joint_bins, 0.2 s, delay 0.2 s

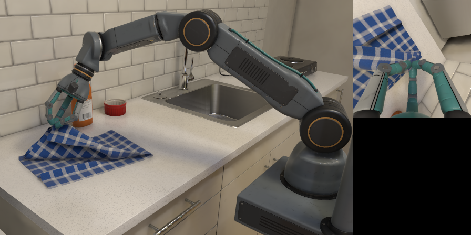R joints -20 53 57 18 65 -32, 694 360 1023, 12 55 -83, 94 22 28, 1, tips 0 -10 144, 7 4 143, -5 5 143. Torso joints 536. Camera -139 882 1412, 56 -74 -36, -78 -62 5

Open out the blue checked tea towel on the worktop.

141 132 113 123 149 116 0 128 128 128 128 128 128 128 128 128 128
